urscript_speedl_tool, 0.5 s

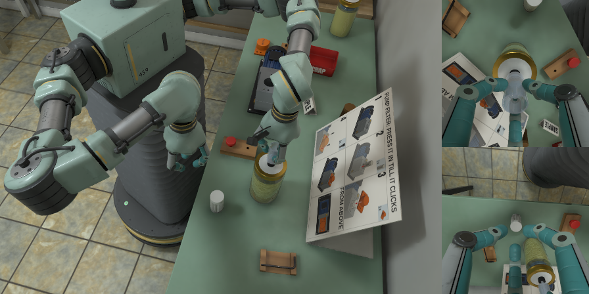R -70 693 435, 0 100 0, 64 0 77, 26, tips 0 -21 147, 18 10 147, -18 10 147. L 152 712 480, 0 100 0, -92 0 40, 25, tips 0 19 146, 17 -10 146, -19 -11 146. Base. Camera 943, 2 82 57, 100 -2 0

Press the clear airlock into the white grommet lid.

speedl(in_tool([0.000, 0.000, 0.000, 0.00, 0.00, 0.00]), a=5) # right
rq_move(209) # right
set_thumb([0.000, 0.000, 0.000]) # right
set_index([0.000, 0.000, 0.000]) # right
set_middle([0.000, 0.000, 0.000]) # right
speedl(in_tool([0.000, 0.001, 0.021, 0.00, 0.00, 0.00]), a=5) # left
rq_move(237) # left
set_thumb([0.000, 0.000, 0.000]) # left
set_index([0.001, 0.003, -0.002]) # left
set_middle([0.000, 0.000, 0.000]) # left
set_base([0.000, 0.000, 0.000])
